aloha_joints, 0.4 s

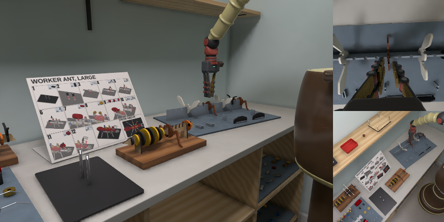R joints -10 42 31 62 0 45 0, 721 127 129, -1 0 -100, 17 -98 0, 20. Torso joints 352. Base. Camera -431 849 338, 90 -36 -23, -37 -93 0
[-0.179, 0.735, 0.542, 1.082, 0.007, 0.782, -0.001, 0.15, 0.352, 0.000, 0.000, 0.000]

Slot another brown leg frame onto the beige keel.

[-0.177, 0.757, 0.541, 1.066, 0.006, 0.772, -0.002, 0.15, 0.352, 0.000, 0.000, 0.000]
